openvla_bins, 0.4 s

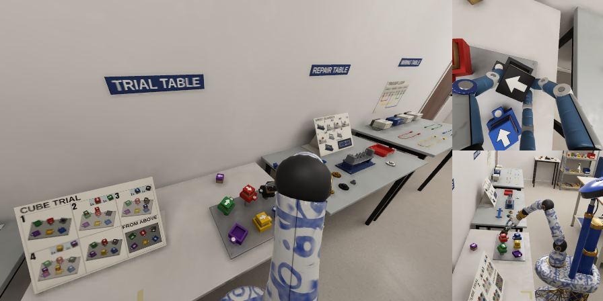R 262 187 793, -16 37 91, 98 0 17, 36, tips 0 -51 146, 12 6 146, -12 6 146. Base. Camera 678, 0 -87 -50

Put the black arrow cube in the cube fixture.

126 133 139 128 125 126 37 128 128 128 128 128 128 128 128 128 128 128 128
